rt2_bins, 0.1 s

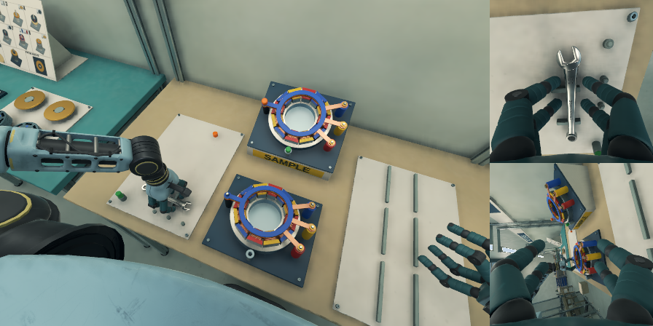R 365 -287 1065, 53 80 -26, -14 -22 -97, 69, tips 19 -43 131, 19 43 131, -19 42 131, -19 -42 131. L 301 334 906, 0 0 -100, -100 7 0, 28, tips 19 22 131, 19 -22 131, -19 -22 131, -19 22 131. Base. Camera 118 26 1530, 51 21 -83, 38 -93 0

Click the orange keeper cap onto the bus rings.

0 128 128 128 128 128 128 96 128 128 128 128 128 128 128 128 128 128 128 128 129 128 134 128 128 128 187 128 128 128 128 128 128 128 128 128 128 128 128 128 128 128
